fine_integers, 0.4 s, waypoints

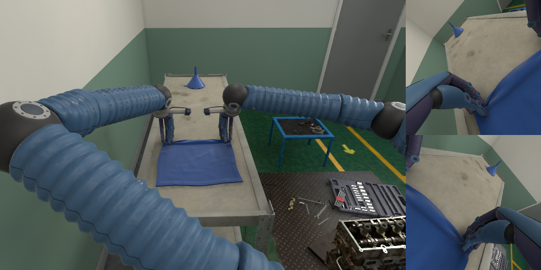R 752 306 1065, -7 0 -100, 100 3 -7, 5, tips 15 25 144, 23 44 142, 6 44 142, -10 42 138. L 746 531 1065, -8 -1 -100, -100 -3 8, 5, tips 15 -24 144, 23 -43 142, 6 -45 142, -10 -42 138. Camera -133 423 1616, 86 -3 -52, -3 -100 0
75164,30621,106463,-21501,-22202,796,455,1467,2488,14431,2291,4445,14203,591,4440,14242,-1036,4180,13764,74554,53120,106464,22116,-21473,-754,486,1484,-2409,14434,2319,-4264,14213,618,-4526,14228,-1034,-4184,13763

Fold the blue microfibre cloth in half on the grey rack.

74782,30590,106953,-21525,-22216,785,0,1583,4053,14435,2067,3731,13865,580,4050,14036,-1036,4189,13761,74089,53182,106931,22189,-21545,-756,0,1589,-4052,14436,2135,-3588,13931,575,-4144,14048,-1033,-4192,13760
